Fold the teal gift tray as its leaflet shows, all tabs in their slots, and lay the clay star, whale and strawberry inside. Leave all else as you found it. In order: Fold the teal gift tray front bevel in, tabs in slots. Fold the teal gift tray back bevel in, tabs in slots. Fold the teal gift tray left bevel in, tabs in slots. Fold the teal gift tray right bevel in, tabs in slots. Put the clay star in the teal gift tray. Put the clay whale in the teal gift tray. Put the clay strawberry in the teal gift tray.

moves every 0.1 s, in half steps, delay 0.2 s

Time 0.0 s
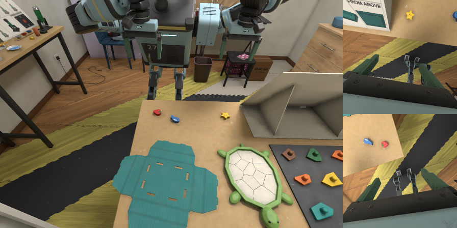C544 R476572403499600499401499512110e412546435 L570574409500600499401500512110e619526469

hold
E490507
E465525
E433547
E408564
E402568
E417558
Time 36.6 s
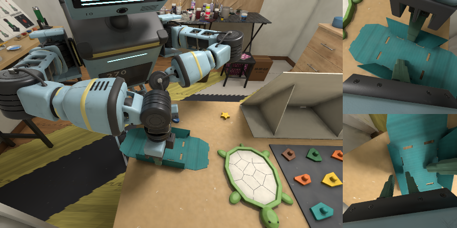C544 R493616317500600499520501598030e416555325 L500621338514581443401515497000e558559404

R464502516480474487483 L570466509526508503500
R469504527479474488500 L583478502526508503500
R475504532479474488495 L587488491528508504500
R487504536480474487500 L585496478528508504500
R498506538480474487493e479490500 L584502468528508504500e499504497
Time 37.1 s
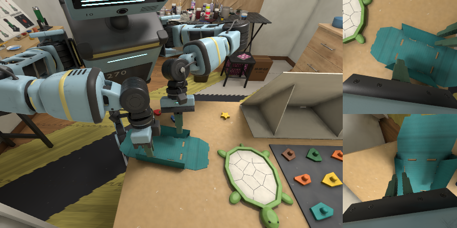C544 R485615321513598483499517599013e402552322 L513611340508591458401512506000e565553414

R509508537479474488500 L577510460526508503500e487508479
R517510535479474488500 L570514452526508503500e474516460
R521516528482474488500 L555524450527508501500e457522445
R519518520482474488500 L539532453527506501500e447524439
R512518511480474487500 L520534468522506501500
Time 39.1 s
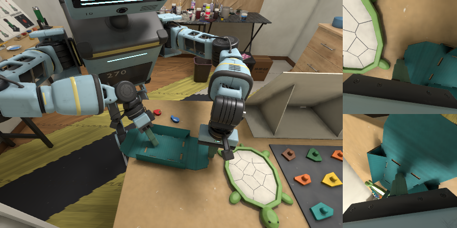C544 R489623335548580464466555576000e397557320 L539623324501600499402501520000e553563399

L490480501
L488478500
L486476501
L483476502
L480476503e496480500
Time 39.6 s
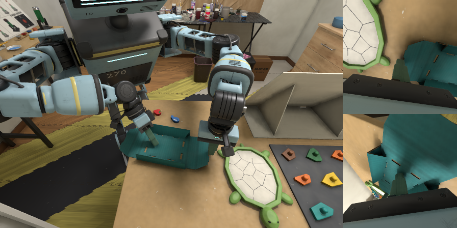C544 R489623335548580464466555576000e397557320 L538618324501600500402501521000e553560399

L482478504
L488482500
L496488498501500503500
L493492501503500511500
L486498501506500519540
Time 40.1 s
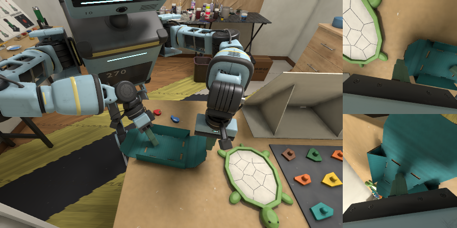C544 R489623335548580464466555576000e397557320 L535612325501600500402501521000e552557399

L490510501505500523540
L496520500504500523540
L500530500503500515528
L499536497502500508500
L494540499
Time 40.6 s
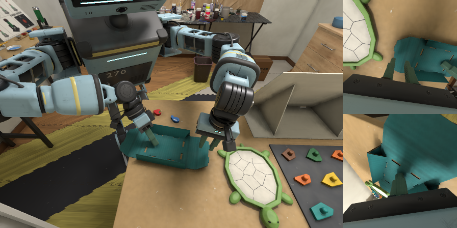C544 R489623335548580464466555576000e397557320 L533614325484599503404484521039e553562399

L490534501
L489510503
L487484502
L483468502e499478502
L477466504e497474501
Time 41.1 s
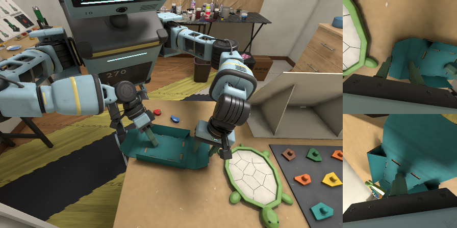C544 R489623335548580464466555576000e397557320 L531621326482598504404482520046e553565399

L472472505500500500500
L472484505501500498500
hold
L488506500501502503460
L496508500501502503460
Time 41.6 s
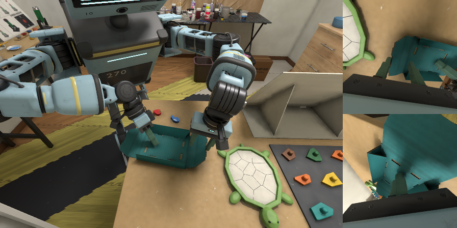C544 R489623335548580464466555576000e397557320 L527612327484599503403484520047e553560399

L496506498502500501460
L496504498
hold
hold
hold
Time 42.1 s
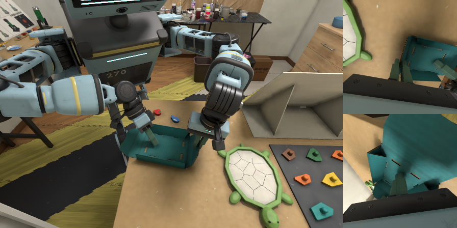C544 R489623335548580464466555576000e397557320 L525613327484599504404483520002e553560399

hold
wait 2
L505502498
hold
hold
L504502497
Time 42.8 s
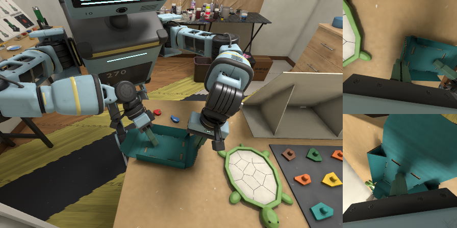C544 R489623335548580464466555576000e397557320 L525613327483598504404483520002e553560399

hold
hold
L508506498495500488500
L511512497495500477500
L512516495493502471500
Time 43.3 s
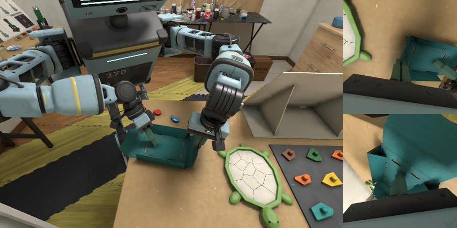C544 R489623335548580464466555576000e397557320 L525613327484599504403483520002e553560399

L509518496493502471500
L509520496492502473500
L506522497493502476540
L506516497496500486540
L502508496498502495537
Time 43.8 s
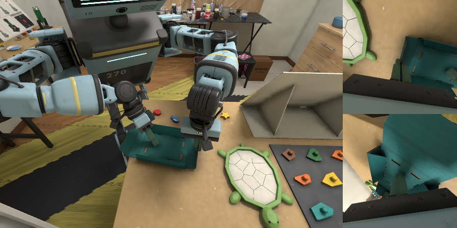C544 R489623335548580464466555576000e397557320 L527617327508600499402508520002e551558398

hold
hold
hold
L503498499501500503500
L505474498501500510500
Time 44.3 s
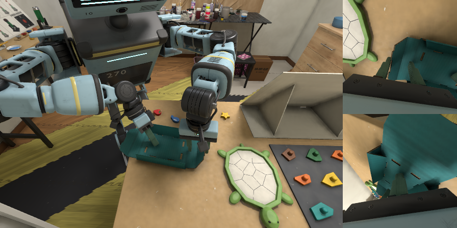C544 R489623335548580464466555576000e397557320 L527619326513599497403513521046e550557398

L514452496504498518492
L533454491505498516500e506486506
L551474487503500511500e504492505
L558496486502502505500
L552514488501500503500
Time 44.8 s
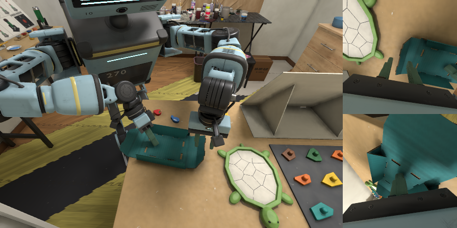C544 R489623335548580464466555576000e397557320 L532610325502600499402502520038e552555399

L530526491
L504526497
L485510503
L475494504
L468482505
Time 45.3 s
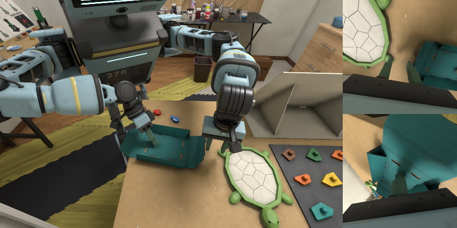C544 R489623335548580464466555576000e397557320 L540614324500600500402500521038e552558399

L462482507
L458486506
L457492508
L457500508e490490497
L459508507
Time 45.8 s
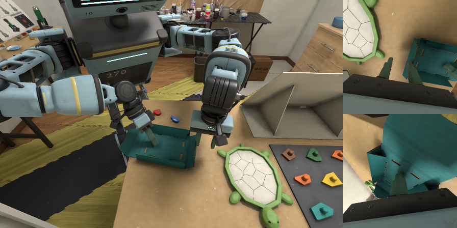C544 R489623335548580464466555576000e397557320 L530609326501600500402501521037e552556399

L462516507
L469522506
L480526503
L488526500
L496526500
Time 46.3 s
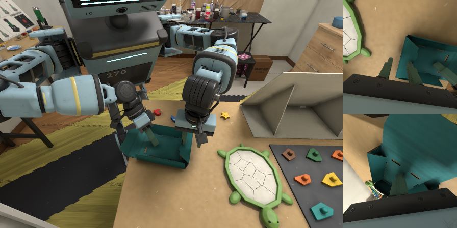C544 R489623335548580464466555576000e397557320 L520612328500600500402500521038e551555398

L501524498500500500493
L505524498
L504522497500500500485
L501520498
L498518499
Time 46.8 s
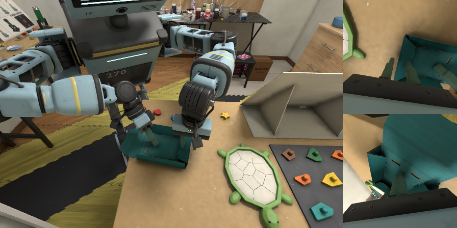C544 R489623335548580464466555576000e397557320 L519617328500600500402500521024e551558398

hold
hold
L504508497501500498486
hold
hold
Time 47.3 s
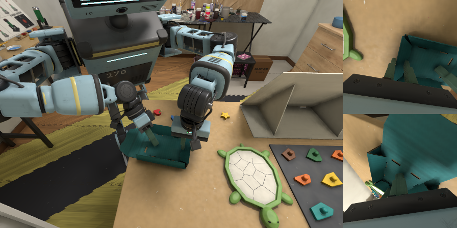C544 R489623335548580464466555576000e397557320 L518619328500600499402500521016e551559398

hold
L501508498
L497510501501500498492
L495510502
L497510501501502498496
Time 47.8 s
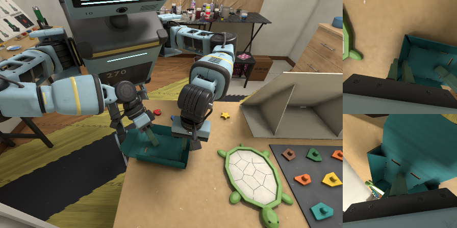C544 R489623335548580464466555576000e397557320 L518619328500600500402500520011e551559398

hold
hold
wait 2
R500512500 L498512499501500498519
R500504500 L500508500
R500496500 L505478498e499484502
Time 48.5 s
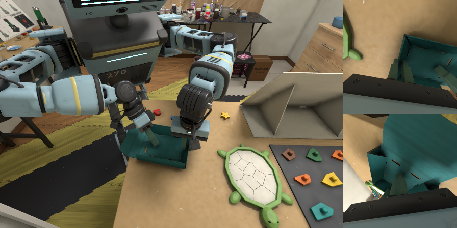C544 R489623335548580464466555576000e397557320 L518619328500600500402500520011e550559397

R499488502501498503500 L503452499e499468506
R491484504502490508500 L500456500500494504500
R481484506504482514500 L497474501502486508494
R470488504504476518500 L495486502505476512500
R462492507506474519500e469472506 L487486502505472516495
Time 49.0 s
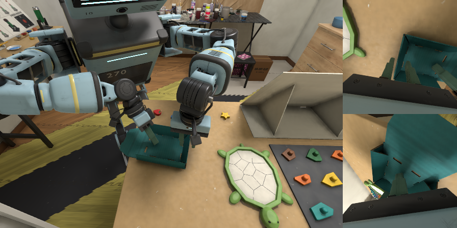C544 R489621335546582466462553576000e396555321 L517613328499600500402499519030e550555398

R457496511506474519500 L482490504505468516500
R457496511506476519500 L479496505505468516494
R458498509504476518500 L477500505505468516500
R457498508504476518500 L477504505505468516496
R456500510505476521500 L477506504505470516500e512504511
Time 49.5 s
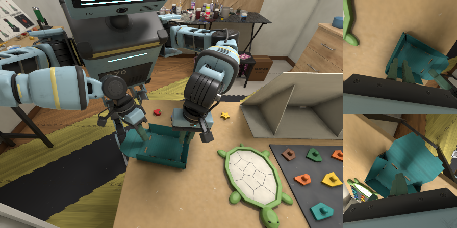C544 R478618337536591481435540565000e387548322 L513610329484599502402484490013e552557399

R458498509505476521500 L479508505504470518492e515508510
R458498509506476519500 L484514505504470518500
R458500509504476518500e484490505 L486520504505468516500
R458502509504476518500 L490520501505468516500
R458502509506476519500 L493522501505468516500
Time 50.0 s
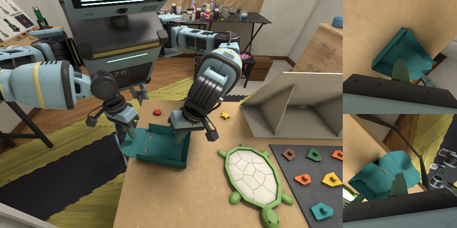C544 R467618340524597490418526551000e382547323 L508612330470595499411471464000e555560401

R461504508506476519500 L497522501505470516500
R469504506503474520500 L497518501503470515500
R477508504503474520500 L499514502501474514500
R486510504504478518500 L500510500501482510500
R495506502503488511500 L500506500502490505500
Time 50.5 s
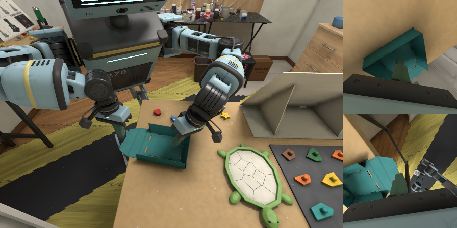C544 R457618342509600497405509531000e379546323 L506617331457590492431462439000e560565405

hold
R500500500 L500500500
hold
hold
hold
L499500502
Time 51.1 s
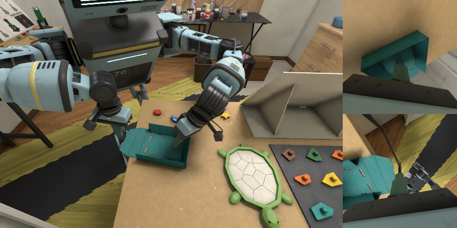C544 R455620342500600500402500521000e382546323 L507618331453588489438459433000e562567407

hold
hold
hold
R500514500500498500500 L498508499
R501526498 L498516499
R503526499e513508498 L498526499
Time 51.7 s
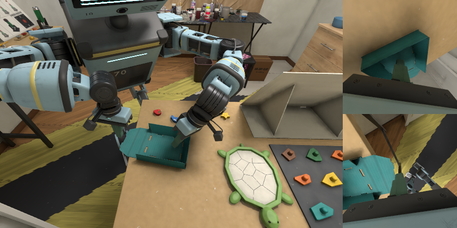C544 R455621342500600500402501521000e382547323 L506619331453588489438459433000e562568407

R505516498e512500500 L498528499499500502500
R510508499500500500500 L500520500
R511504497 L500518500
R509498496
R506492497
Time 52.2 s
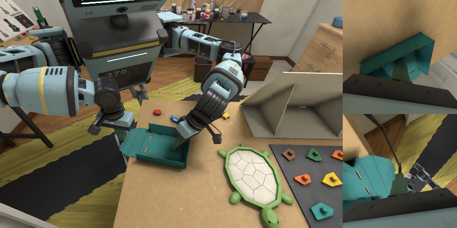C544 R456625342500600500402500520000e384548322 L506622331452587488439457433000e562570407

R506486497
R506482497
R509478496
R511476497
R514474496
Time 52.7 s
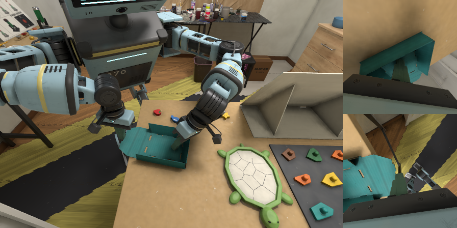C544 R457621342499600500402499520000e385547323 L506622331452587488439457433000e562570407

R516474495
R519474494
R519476494
R511480497
R504486497
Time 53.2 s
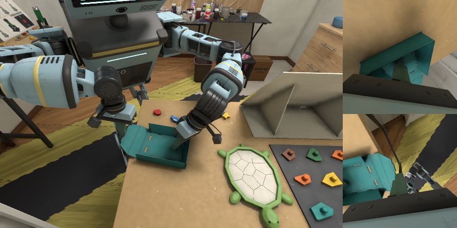C544 R459615341499600500402499520000e386544323 L506622331453587488439457433000e562570407

R509492496499498490500
R516498495496500482540
R512510495495500477540e468506500
R505520496495500477540
R502528496497500485531
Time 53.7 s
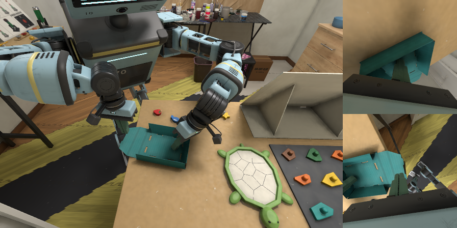C544 R462613341508600498402509520008e385544324 L506622331452587488439457433000e562570407

R504536497499500493500
R508540498
R511534497
R514510496
R515484494
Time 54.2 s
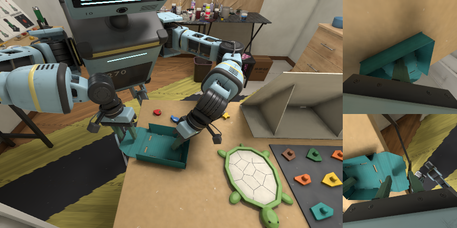C544 R464622340518598496404518519046e381549322 L506622331452587488439457433000e562570407

R518468496
R523464495
R529470493
R529480493500500500500e523484504
hold
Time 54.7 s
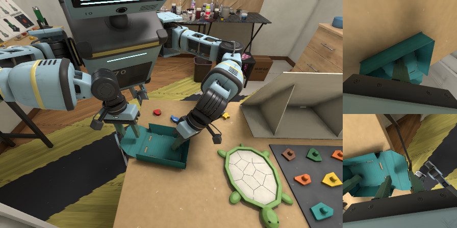C544 R467616340517598496403517520047e384547323 L506622331453587488439458433000e562570407

R512504495501500498460 L497516501
R505508496501500498460
R504506497499500497460
hold
hold
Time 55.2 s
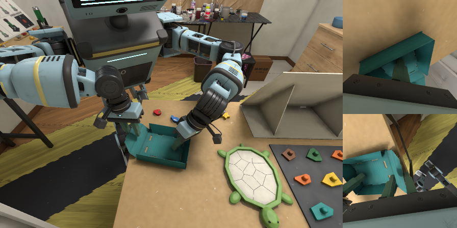C544 R469614339516599497403516520018e387545323 L506622331453587488439457433000e562570407

hold
hold
hold
R497506501504498514500
R493512501505498523500
R493516501507498529500
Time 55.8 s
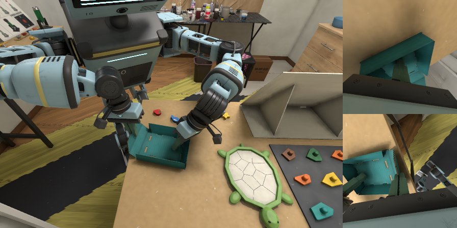C544 R470614339517599496404517520002e388545323 L506622331453587488439457433000e562570407

R495520502507500529500
R495522502506500526500
R497524501505498523540
R497516501503498515540
R500508500502500505537
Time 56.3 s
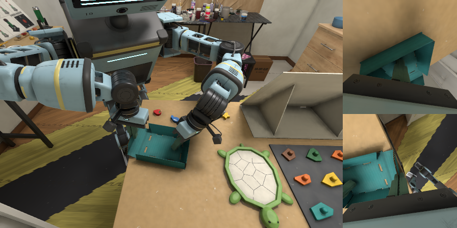C544 R468618339492600501402492520002e400546323 L506622331453587488439457433000e562570407

hold
hold
hold
R501496498499500497500
R496472498499500490500
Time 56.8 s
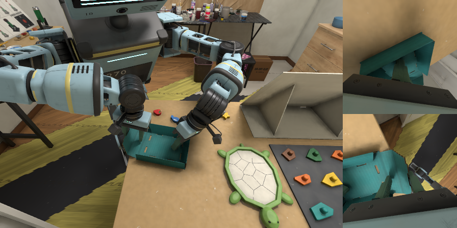C544 R468620340488599502403487520046e401546323 L506622331453587488439457433000e562570407

R488450500496500482492e450472504
R468454505495500484500e434474505
R449474510497500489500e429486504
R442496509e435498503
R450514509e449504502
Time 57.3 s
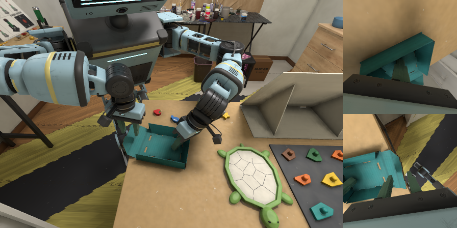C544 R465612340498600500402498520038e392542324 L506622331453587488439457433000e562570407

R472524505
R496524498
R516510495
R529494493
R536482492
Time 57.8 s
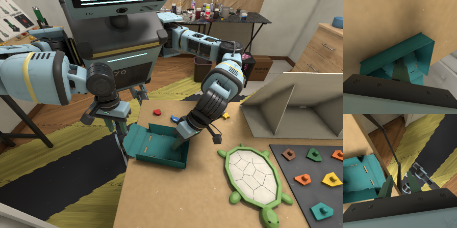C544 R455614342500600499402500520038e382543324 L506622331453587488439457433000e562570407

R540480490
R543484489
R544490490501500498500
R544500490
R543508492
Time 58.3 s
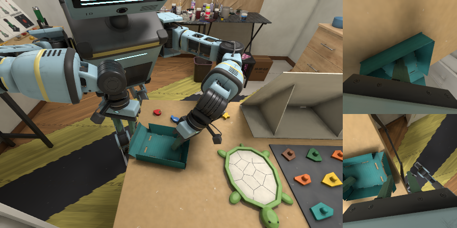C544 R465610340499600500402499520038e392542324 L506622331453587488439457433000e562570407

R539516492
R532522492
R523524495e525508500
R514526496e518506501
R505526498
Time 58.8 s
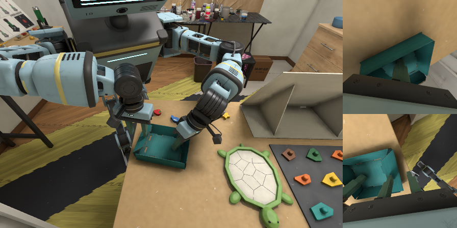C544 R474613338500600500402500520038e400544324 L506622331453587488439457433000e562570407

R500524500502500501493
R498520499
R498520499500500500487
R501520498
R504518497
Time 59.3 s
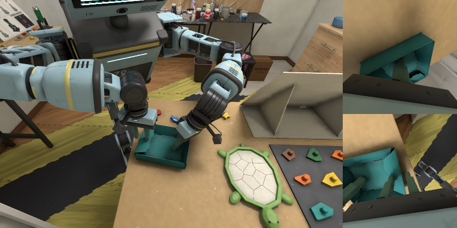C544 R476617338500600500402500520031e402546324 L506622331453587488439457433000e562570407

hold
R501508498501500503485
R498506499
hold
hold
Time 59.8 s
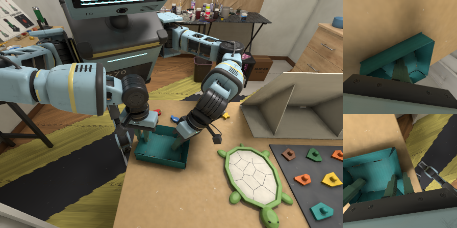C544 R477620337500600500402500520012e403547324 L506622331453587488439457433000e562570407

R501508498502500501496
R505508498502500501504
R508510498
hold
hold
hold
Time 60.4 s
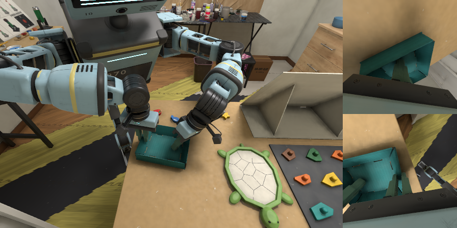C544 R477620337499600500402499520011e404547324 L506622331453587488439457433000e562570407

hold
R506512497501500498519 L499510502e498496499
R505508498 L499504502
R500482500 L499496502
R495450502500498500500 L501484503503500499514
R486446501500492500500 L506462506505494496506
R473456503500486500513 L517442511505488491510
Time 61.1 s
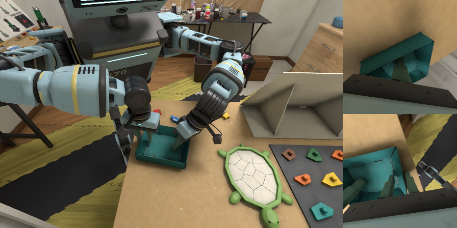C544 R478618337500600500402500520030e403545324 L506621331453587489439458433000e562568407

R454464504500480500500 L541438529507482488500
R439466507500476500510e437482502 L567446548509476484517e532446550
R431470510500474500500e429482504 L585462558511474483500e536452563
R429474509500474500511 L589476563511476483510e537466566
R427476508500474500500 L591488564511476483500e536478568
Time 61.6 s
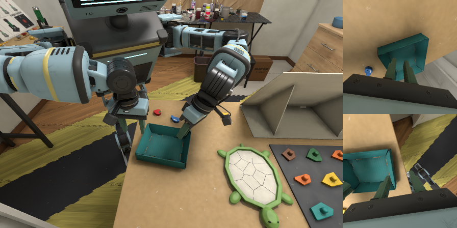C544 R469607338500600500400500506053e393541324 L515608337462592488445467423024e566558414

R427476508499474502510 L592496565511476483511e532486566
R429476509501474503500e429522504 L590500565511476483500e531488565
R429478509502474501506e429534504 L590506565511476483507e524492564
R425480507500474500500 L591510564511476483500e521494562
R427480508499474502500 L587516562511476483500
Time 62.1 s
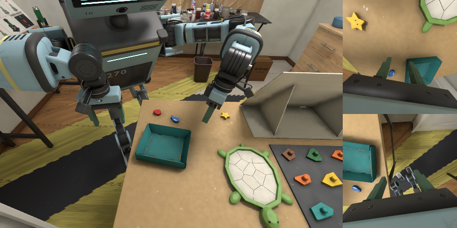C544 R447600341500600500402500479079e369544326 L541605356480598491463484409052e577552436

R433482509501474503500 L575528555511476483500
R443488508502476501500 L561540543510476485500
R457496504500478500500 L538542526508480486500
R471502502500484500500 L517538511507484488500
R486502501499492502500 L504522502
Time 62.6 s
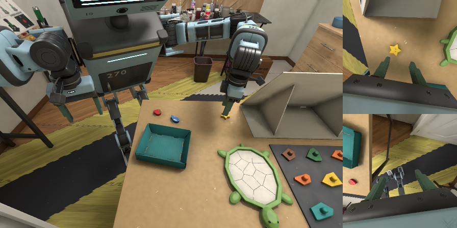C544 R431595343500600500409500458080e355547331 L560611370494600497481496402052e580553446

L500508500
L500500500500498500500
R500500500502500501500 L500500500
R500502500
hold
